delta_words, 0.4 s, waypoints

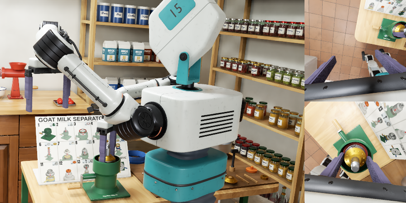R -142 574 1612, 0 100 0, 35 0 94, 73. L -336 322 1371, 0 100 0, 73 0 69, 128. Base. Camera 1530, 2 20 98, 100 -8 0

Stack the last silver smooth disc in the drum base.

R right 12 up 45 away 7 tipaway 0 open 9 L right 0 B500500500
